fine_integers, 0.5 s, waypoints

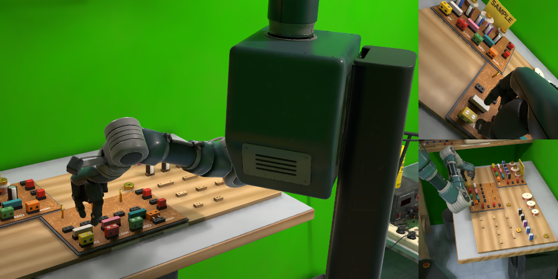R 453 -64 87, 2 -2 -100, 91 -41 2, 13, tips 15 27 125, 15 66 126, 7 44 66, -10 42 59, -22 40 53. Base. Camera -150 931 705, 31 -88 -36, -94 -35 4
45267,-6389,8695,26195,16887,99,1333,1458,2654,12454,1484,6600,12556,663,4375,6647,-970,4207,5914,-2187,4036,5346,0,0,0

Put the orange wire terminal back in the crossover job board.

42333,-12119,9436,20032,24013,127,1420,1470,2582,12452,1468,6669,12556,621,4343,7358,-965,4104,6566,-2135,3939,5850,-6,-5,1
